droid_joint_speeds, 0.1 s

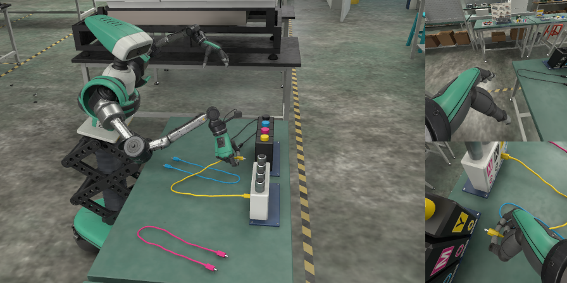R joints 66 40 -29 86 35 -100 119, 671 -331 859, 45 39 -80, 1 -90 -44, 3, tips 19 33 107, 19 58 108, 7 45 63, -10 43 55, -22 42 51. L joints 101 94 -59 120 100 -65 52, 492 300 1046, 12 -53 -84, -98 -21 -1, 96, tips 15 12 123, 21 -106 124, 4 -106 125, -13 -107 122, -28 -104 102. Torso joints 146. Base. Camera 807 -1812 1754, -14 87 -48, 99 15 -3

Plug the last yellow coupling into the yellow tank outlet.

[0.21, -0.14, -0.12, -0.35, -0.04, 0.12, -0.08, 1.00, 0.000, 0.000, 0.000, 0.000, 0.000, 0.000, 0.000, 0.000, 0.000, 0.000, 0.000, 0.000, 0.000, 0.000, 0.000, 0.01, 0.01, 0.01, 0.02, 0.00, 0.00, 0.01, 0.00, 0.000, 0.000, 0.000, 0.000, 0.000, 0.000, 0.000, 0.000, 0.000, 0.000, 0.000, 0.000, 0.000, 0.000, 0.000, 0.000, 0.000, 0.000, 0.00]
